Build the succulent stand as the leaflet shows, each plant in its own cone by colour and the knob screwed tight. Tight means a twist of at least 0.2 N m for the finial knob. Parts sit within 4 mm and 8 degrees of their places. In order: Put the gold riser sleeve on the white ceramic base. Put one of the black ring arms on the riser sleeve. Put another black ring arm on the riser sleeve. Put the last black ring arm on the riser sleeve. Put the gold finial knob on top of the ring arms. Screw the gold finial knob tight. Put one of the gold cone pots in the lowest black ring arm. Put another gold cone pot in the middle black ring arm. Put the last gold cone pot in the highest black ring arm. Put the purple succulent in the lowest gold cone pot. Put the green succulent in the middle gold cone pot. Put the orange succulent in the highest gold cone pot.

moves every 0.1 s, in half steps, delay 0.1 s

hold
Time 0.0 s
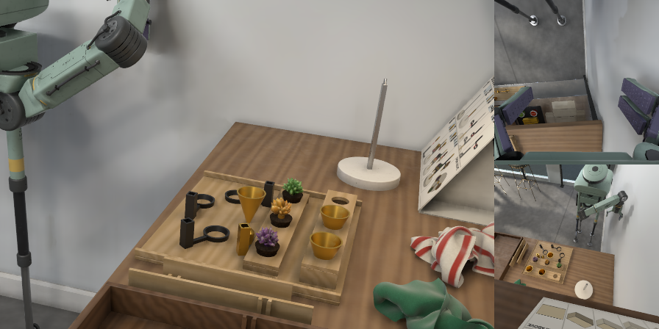C523 R426602693500600500531500595120e433584614

R507496496498500496500
R518494491497500490500e486486491
R518496491
R507498496500500496500
hold
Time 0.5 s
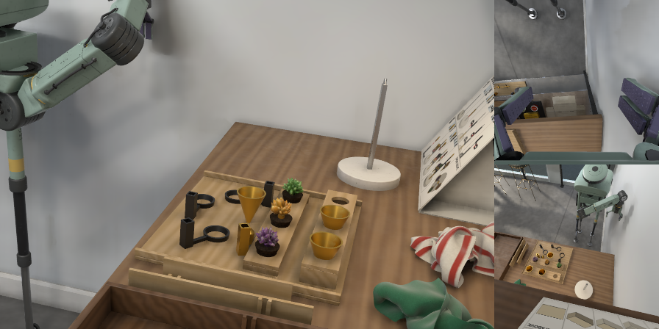C523 R429601692504600499531500595120e431583613

R500500500
hold
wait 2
R500496500
R500484500e497480499
R500468500e497462499
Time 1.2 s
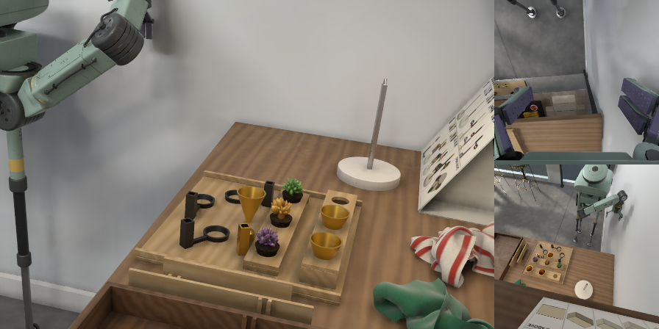C523 R429601692505600499531499595120e431583613

R498454501e498454501
R500446500e497452504
R500450500e497454504
R500458500e500458500
R500460500e500458500
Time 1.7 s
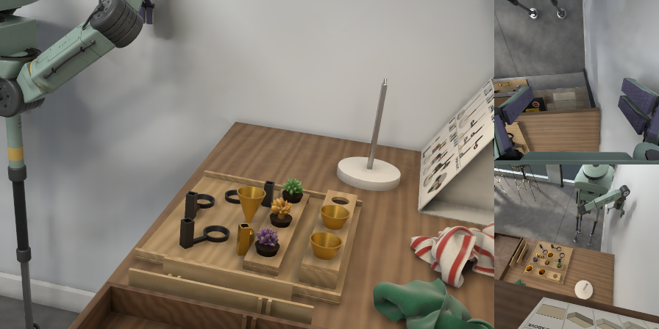C523 R429589692505600499531499595120e430571613

R500460500e500458500
R500458500e500460500
R500460500e501460502
R500466500e502462499
R500480500e504470495
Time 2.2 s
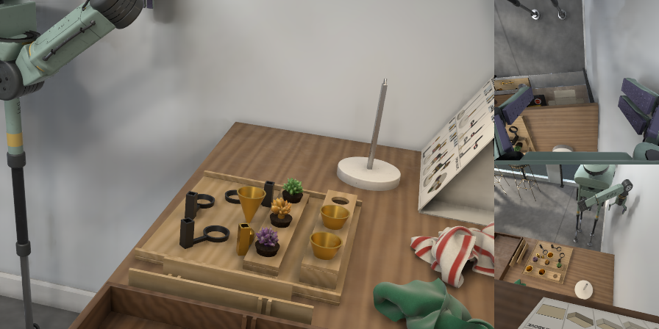C523 R429578692505600499531499595120e430560613

hold
hold
hold
hold
hold
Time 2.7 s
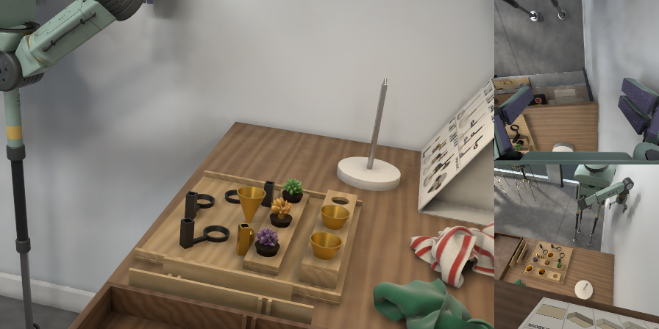C523 R429575692505600499531499595120e431556613

B501499500
B507497501
B516492503
B526487504
B535483506
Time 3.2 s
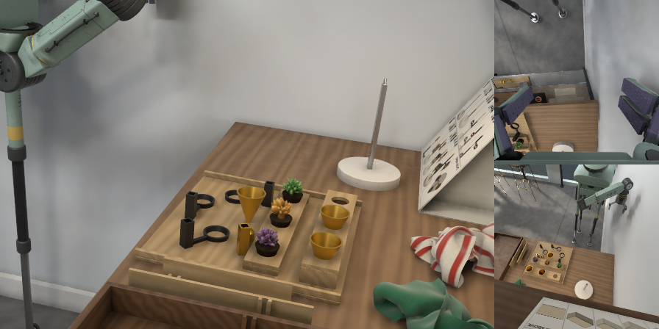C523 R432575689505600499530499595120e433556611

B542479507
B548476508
B555473509
B558472510
B560471510
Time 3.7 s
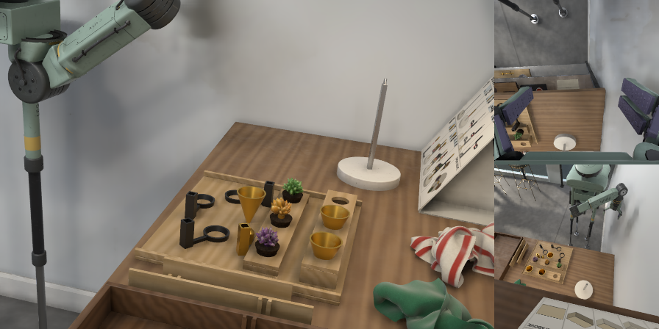C523 R451575673505600499528499596120e453556596

B561470510
B560471510
B557472510
B555473509
B550475508
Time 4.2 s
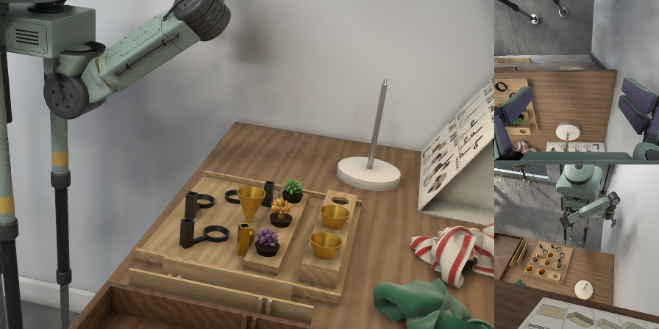C523 R476575654505600499524499597120e481556577

B544479507
B536483506
B527487505
B518491503
B508495501
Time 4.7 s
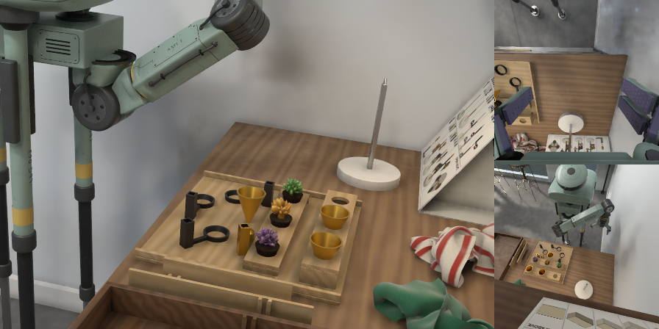C523 R493575642505600500522499598120e501556564

hold
hold
hold
hold
hold
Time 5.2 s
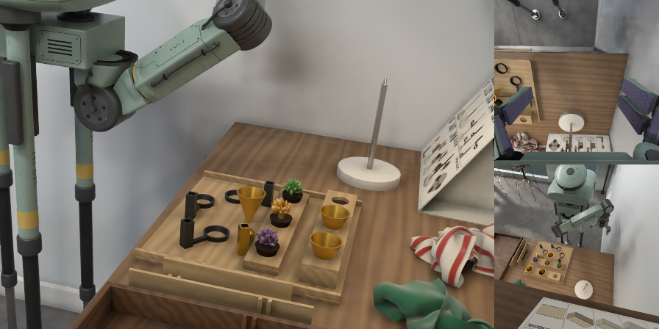C523 R493575642505600500522499598120e503556563

hold
R516502491499500498500
R535504481498500494500e495502478
R558508472499498492500e493502466
R568510465498498490500e492504460
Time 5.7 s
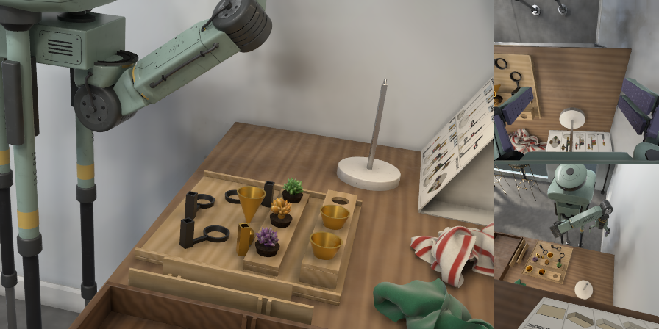C523 R498576639508600499521500598120e503557561

R575510462497498488500
R575510462497498488500e496510465
R575512462497498488500
R579512461497498488500
R581512460497498486500
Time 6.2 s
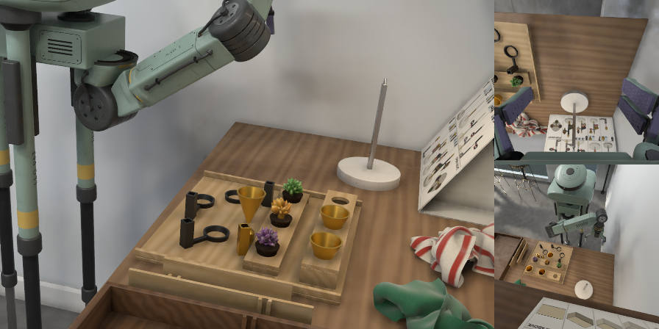C523 R518579629517598497519500598120e502559551

R577514462497498486500
R574518459497498482500
R570524456497496477500
R572528453496496476500
R570530456496496474500
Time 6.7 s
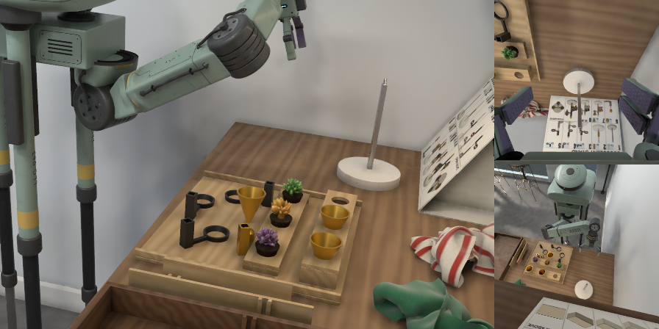C523 R538584617532595495517500599120e502565543

R573532457496496474500
R569530458496496474500
R568528455496496474500
R564528456496496476500
R552522463498496479500
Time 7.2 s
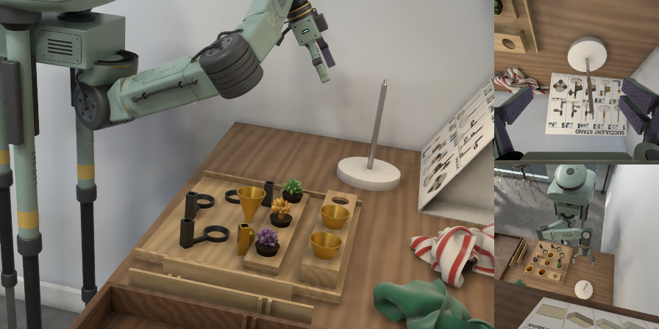C523 R557592605553584493513500599120e499572531

R538516476498496486500
R521508487499498492500
hold
hold
hold
hold
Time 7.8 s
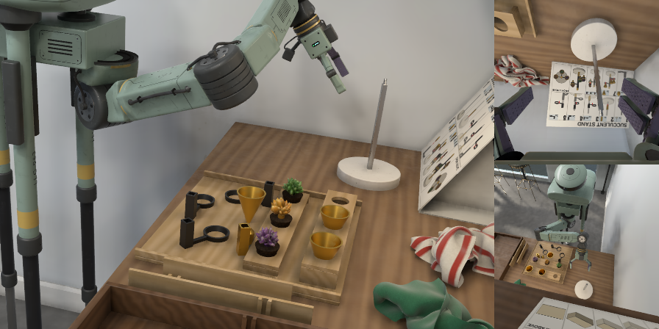C523 R564595601561579493511500599120e497576525

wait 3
B500502500
B500507500
B501515500
B501523500
B502529500
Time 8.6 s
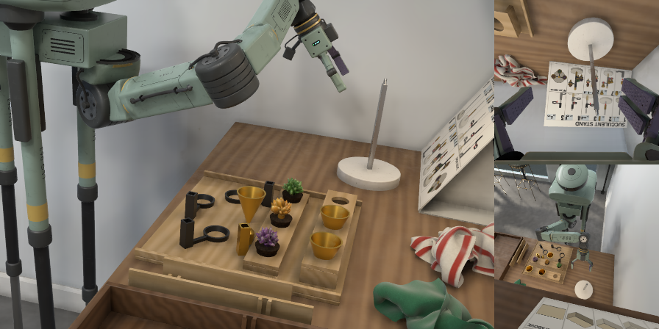C523 R565595605561579493511500599120e498576528

B502534500
B502537500
B502539500
B503539500
B503537500
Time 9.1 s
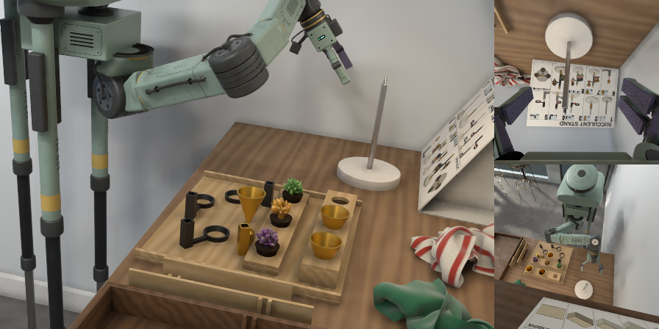C523 R571595624561579493511500599120e503576546

B502534500
B501530500
B501524500
B501516500
B501509500
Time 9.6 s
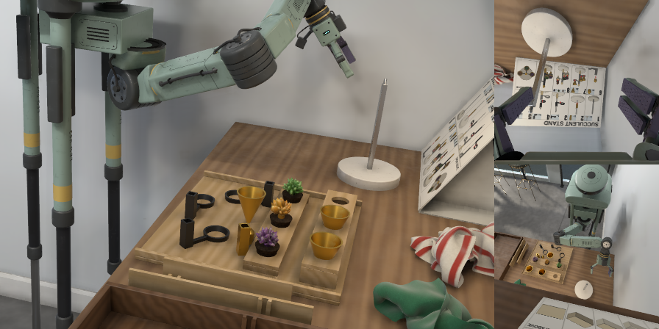C523 R575595639561579493511501599120e508576563

R499500498
hold
hold
hold
hold
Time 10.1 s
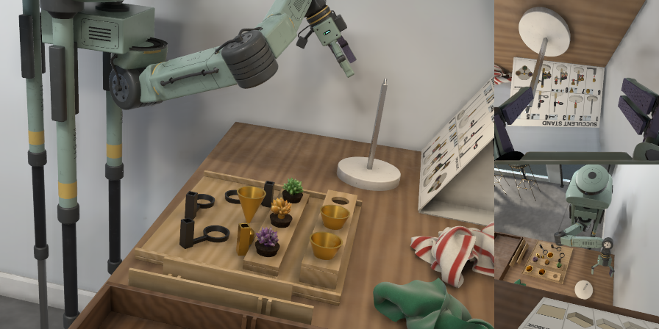C523 R575595640561579493511500599120e508576565

R484498487499498498500
R466498471500498494500
R447496455501496491500
R434496445500494489500
R427498439499494487500
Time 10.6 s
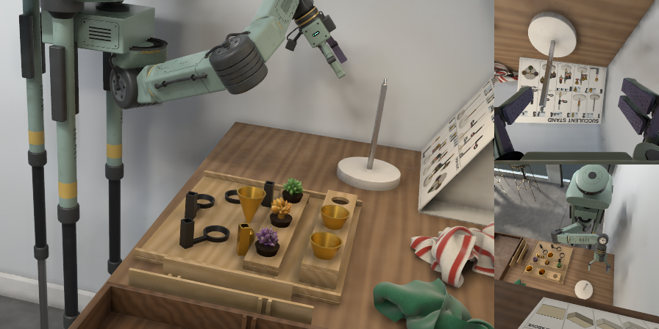C523 R567594633565576494509500600120e503578558

R424498436499494487500e431540431
R425498438500494489500
R427498439498494490500e401522437
R440498449499496492500
R457498464498498494500
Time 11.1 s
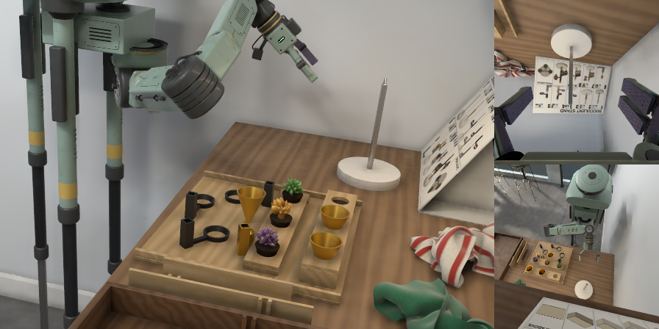C523 R547594617574567498503500600120e481586539

R478500479499498498500e467512483
hold
hold
hold
hold
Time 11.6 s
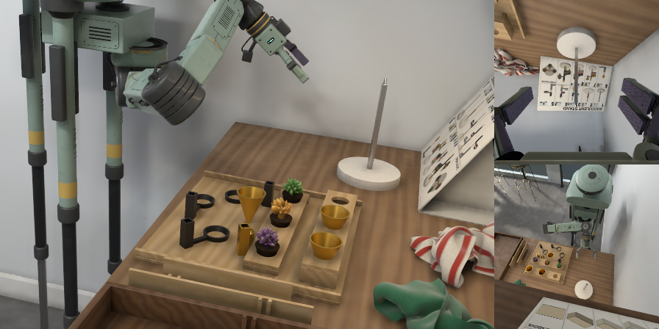C523 R543593613575566499501500600120e473589535

hold
hold
R501500497
hold
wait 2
R510510487506502500500
